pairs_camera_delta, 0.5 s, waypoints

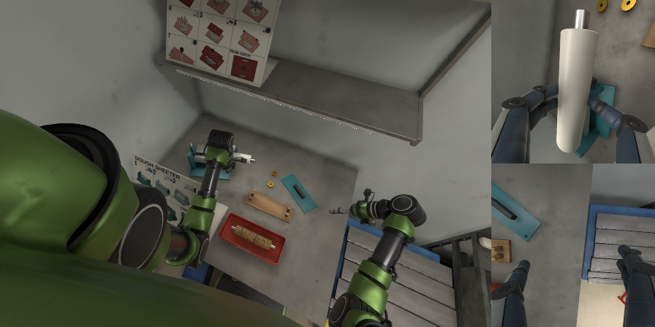R 427 214 818, 8 40 91, 96 22 -17, 126, tips 0 -75 146, 12 74 147, -12 74 147. L -61 -30 924, 15 -10 98, -17 98 13, 37, tips 0 27 144, 12 -27 146, -12 -27 147. Base. Head 26 57. Camera 1834, 0 -54 -84

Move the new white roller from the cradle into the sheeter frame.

R: position x=+0 y=+0 z=+0 | L: position x=-116 y=-62 z=+47 rotation rx=-2.0 ry=-4.4 rz=-5.1 grip=-15 thumb thumb_x=+0 thumb_y=-35 thumb_z=-16 index index_x=+0 index_y=+30 index_z=-12 middle middle_x=+0 middle_y=+30 middle_z=-12 | base forward=+0 left=+0 turn_left=+0.0 | head pan=-0.2 tilt=+0.0
